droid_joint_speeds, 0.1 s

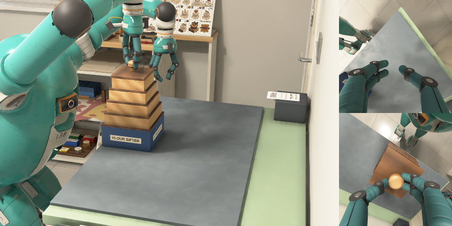R joints 155 48 -82 97 131 -95 -41, 375 6 268, -1 1 -100, -57 82 2, 23, tips 0 -21 145, 12 20 146, -12 19 146. L joints 131 101 -85 125 -67 93 96, 394 307 132, 0 0 -100, 72 70 -1, 21, tips 0 16 146, 12 -23 146, -12 -22 146. Torso joints 380. Base. Camera 832 -1354 688, -23 90 -38, 97 25 1

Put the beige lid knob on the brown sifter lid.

[-0.06, 0.00, 0.09, 0.03, -0.06, -0.02, 2.02, 0.94, 0.000, 0.000, 0.000, 0.000, 0.000, 0.000, 0.000, 0.000, 0.000, -0.01, 0.00, -0.01, 0.00, 0.00, -0.01, 0.00, 0.84, 0.000, 0.000, 0.000, 0.000, 0.000, 0.000, 0.000, 0.000, 0.000, 0.001, 0.000, 0.000, 0.00]
